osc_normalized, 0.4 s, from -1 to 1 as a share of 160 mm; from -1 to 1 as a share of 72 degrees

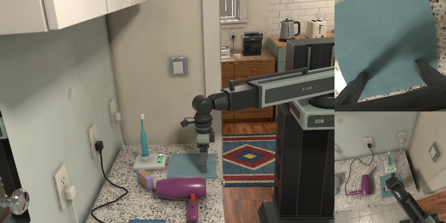R 311 -566 16, 0 -1 -100, -100 5 0, 104. Camera 1523 -555 714, -93 -11 -36, -9 99 -8

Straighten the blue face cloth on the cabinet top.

[0.005, 0.000, 0.181, 0.000, -0.001, 0.000, -0.90]
